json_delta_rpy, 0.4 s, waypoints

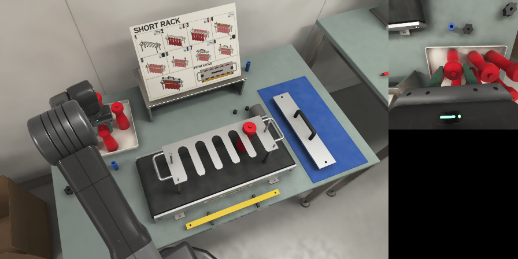R 669 -45 146, -1 0 -100, 17 98 0, 47. Base. Camera 40 -63 1082, 42 -26 -87, -51 -86 1

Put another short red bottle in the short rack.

{"arm": {"position": {"x": -2.2, "y": -0.3, "z": 35.4}, "rotation": {"roll": 0.1, "pitch": -0.1, "yaw": 0.0}, "grip": 0.34}, "base": {"forward": 0.0, "left": 0.1, "turn_left": 0.0}}
